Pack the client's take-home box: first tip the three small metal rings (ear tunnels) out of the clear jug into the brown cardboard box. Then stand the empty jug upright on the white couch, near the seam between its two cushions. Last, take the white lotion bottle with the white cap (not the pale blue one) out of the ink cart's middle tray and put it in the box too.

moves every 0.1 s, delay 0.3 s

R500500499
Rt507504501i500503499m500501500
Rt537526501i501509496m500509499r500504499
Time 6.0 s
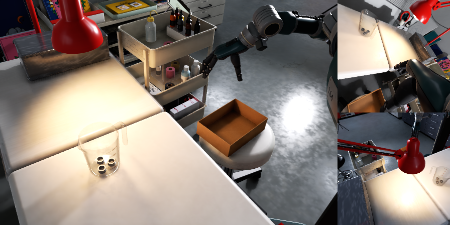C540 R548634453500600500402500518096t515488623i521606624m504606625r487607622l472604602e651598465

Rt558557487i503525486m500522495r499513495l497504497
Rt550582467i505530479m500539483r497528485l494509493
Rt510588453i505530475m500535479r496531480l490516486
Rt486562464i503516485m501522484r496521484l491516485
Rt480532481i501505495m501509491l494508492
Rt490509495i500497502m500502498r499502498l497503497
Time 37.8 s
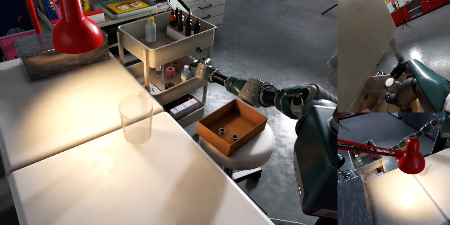C540 R542706594451547574583500555046t515517624i523577625m506577625r490540566l478540560e587667475

hold
R501498498500499500500
hold
hold
hold
hold
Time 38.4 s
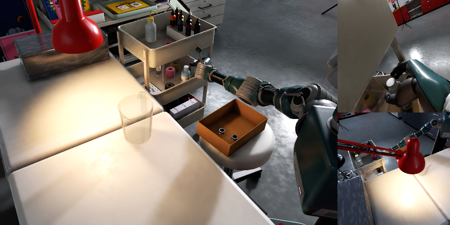C540 R542706594451547574583500555046t515517624i523577625m506577625r490540566l478540560e585666475

hold
R501497497
hold
R501498497
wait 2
Rt500505500i500495500m500495500
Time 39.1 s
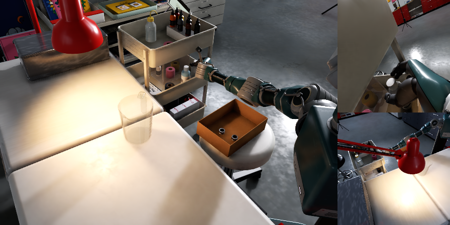C540 R542706594451547573583500556046t515517624i523577625m506577625r490540566l478540560e586666475

R502499497
Rt500505500i500495500m500495500
R503499498t500504500i500495500m500495500
Rt500504500i500495500m500495500
R502499499t500504500i500495500m500495500
Rt500505500i500495500m500495500
Rt500505500i500495500m500495500
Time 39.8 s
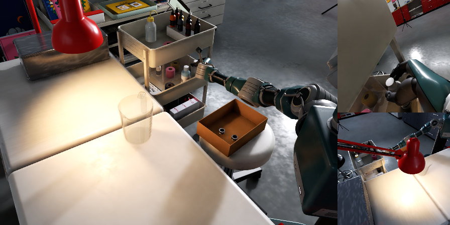C540 R542706594451547573583500556035t515522625i523571625m506571625r490540566l478540560e587667475

Rt500505500i500494500m500495500
Rt500507498i500497499m500497499r500500499
Rt501520494i499491497m500492496r500500497l501500498
Rt503532487i498486494m499486493
R501498498t504534485i497483493m499484492r500500497l501500497
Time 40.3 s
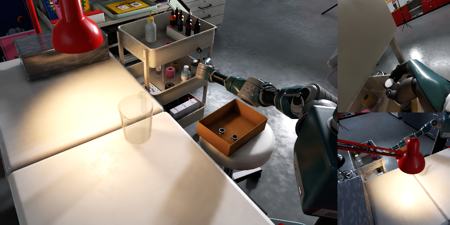C540 R543706594451547573583500556024t515526625i524565626m506565626r490540566l478540560e586667475

R501496498t504534485i497482493m499482492r500500497
R502488495502500501500t504533486r500500497l501500498
R504478491504500503500r500500497l500500498
R507472487506500505500r500500497l500500498
R509473485507500506500
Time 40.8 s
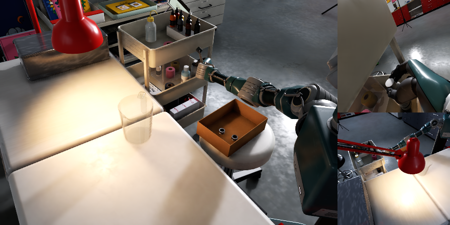C540 R542706594451547573583500556020t515530624i523565625m507565625r490540563l479540557e587667475

R509478485508500506500r500501497l500501498
R510480486509500507500e521514492
R511482486509500508500e516519487
R512483484509500508500t505533486r500501499l500501498e514522483
R514481481510500507500e514524480
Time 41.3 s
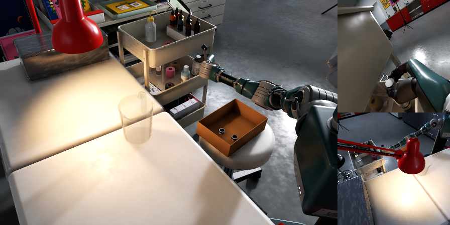C540 R545695588448536577583501556020t515529624i523564625m507564625r490540559l479540554e602672474

R517478478509500506500e512527476
R519474476506500504500r499501499e509529472
R521469474e511524475
R524468470500498500500e524513481
R527468467498495498500e539503487
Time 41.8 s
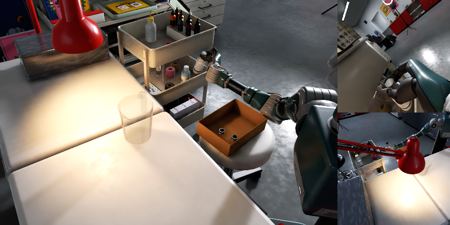C540 R551685580445518581583502556020t515529624i523564625m507564625r490541557l478541551e611683465

R529471466495492495500e549494491
R528475466493490493500e552489493
R524480470493490493500e545486494
R517485477494491495500e534487495
R509492487e519491497
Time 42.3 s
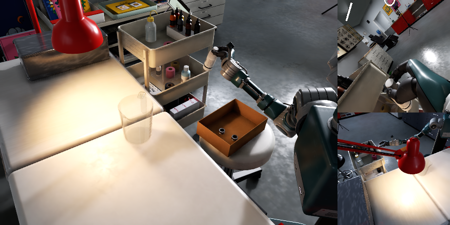C540 R564671565440520578580502561020t516529624i523564625m507564625r490542556l478542551e625689456

R503497495499498499500e507496499
hold
hold
hold
hold
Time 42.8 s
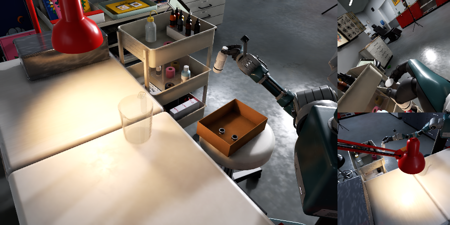C540 R571665555434530569572502569020t516529624i523564625m507564625r490542556l478542551e640684453

R499499499
R499500500
R499500500
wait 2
R500499499
hold
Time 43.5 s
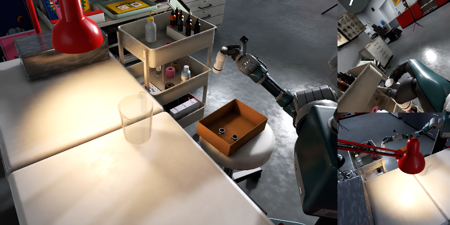C540 R571665556434531569572501569020t516529624i523564625m507564625r490542556l478542551e640684453

R501498492500497499500
R503496479500492498500
R504494466499486498500e532493482
R505493457499482497500e541487478
R505493453499480497500e545481476
R504493452499480497500e545476475
R504493452499480497500e539478474
R504493453499479496500e530486471
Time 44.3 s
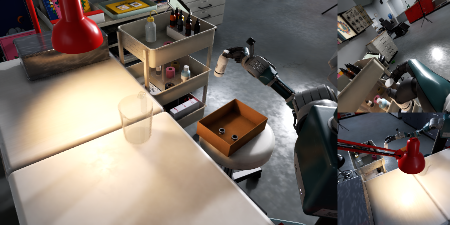C540 R571664544425533556560500580020t516529624i523564625m507564625r490542556l478542551e650681447

R504493453499479496500e522493469
R503492453499479497500e518495470
R503494453499480497500e514497471
R503496453499480497500e509502472
R503502454499481497500e502510471
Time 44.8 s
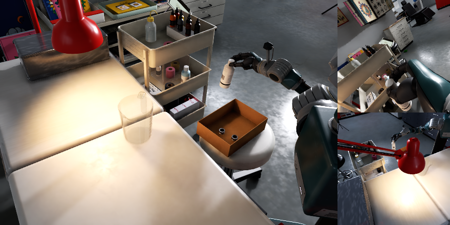C540 R573661519412540527529499596020t516529624i523564625m507563625r490542556l478542551e667674433

R502508456499481497500e494520470
R501518462500484498500e490522469
R500527470500488498500e492516469
R500536480499492499500
R500538489
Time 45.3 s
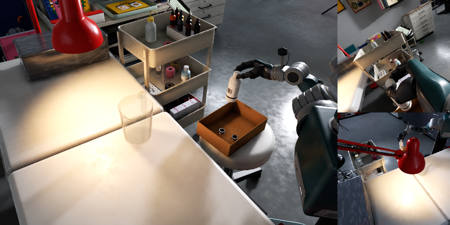C540 R575661495411545497497500600020t516529624i523564625m507563625r490542556l478542551e670677418

R500538494
R500534496
R500528497t503534485i499483494r500501500
R499521498e500500494
R499512499e504496499
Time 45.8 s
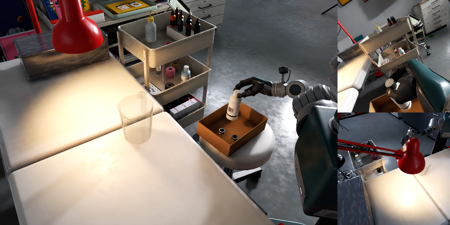C540 R575677485412546486485501599020t516529624i523564625m507563625r490542556l478542551e666683403

hold
hold
hold
hold
R499500500
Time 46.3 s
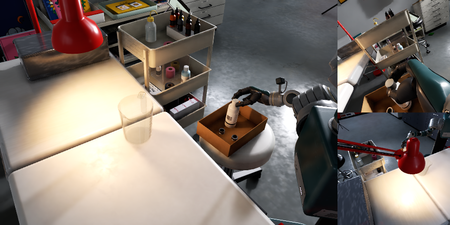C540 R575687485412546486485501599020t516529624i525564625m508563625r490543556l478542551e666684400

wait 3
Rt502518495i498492498m498491497
Rt500501500i500499500m500499500
Rt500499500i500501500m500501500
Rt500499500i500502500m501502500
Rt501499499m500502499
Rt501498500i500503500m500502500
Rt500492500i500508500m500508500r500499502l500499503
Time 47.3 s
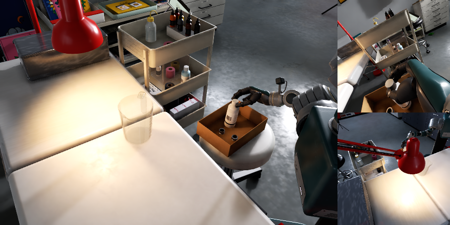C540 R575687485412546486485501599023t515527625i525565625m507564625r490543556l478542551e666684400

Rt500488500i500513500m500513500r500498506
Rt499489500i499512500m499512500l501498506
Ri499506500
Rr500500502l500500503
Rr500500502l500500502
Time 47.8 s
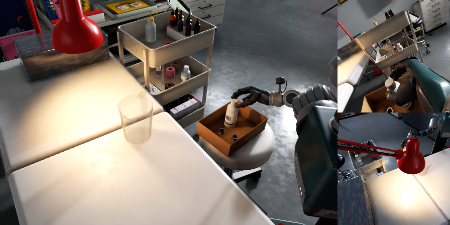C540 R575687485412546486485501599039t515520625i525574626m508573625r490541559l478541553e666684400

Rr500500502
Rr500500502
R503495500r500500502l501500501
R510485501
R517474502
R521467503
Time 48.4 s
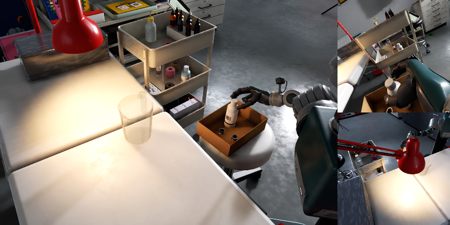C540 R575687485412546486485501599052t515513624i524580626m507580625r490541565l478539558e666684400

R521463503e511487506
R519461503e501498507
R515464502e494508509
R511470501e491511510
R507480500e493509509
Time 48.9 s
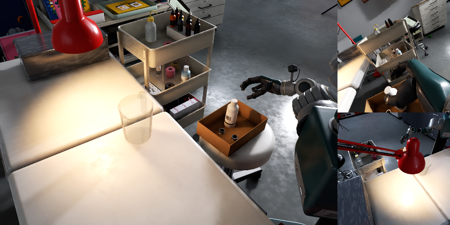C540 R584672486412546486485501599052t515513624i524580626m507580625r490541566l479539559e671678401

R503490500e496504505
hold
hold
hold
hold
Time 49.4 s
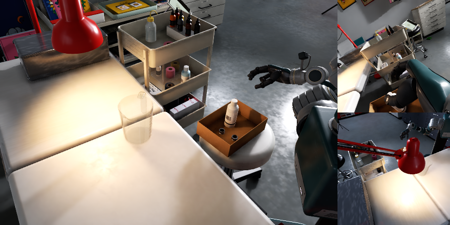C540 R589662487412546486485501599052t515513624i524580626m507580625r490541566l479539559e669681405

hold
hold
hold
hold
hold
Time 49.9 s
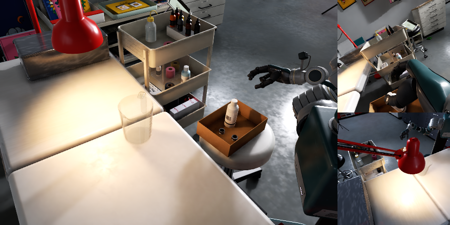C540 R589662487412546486485501599052t515513624i524580626m507580625r490541566l479539559e669681405

hold
hold
hold
hold
hold
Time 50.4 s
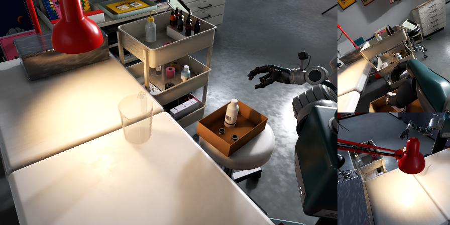C540 R589662487412546486485501599052t515513624i524580626m507580625r490541566l479539559e669681405

done
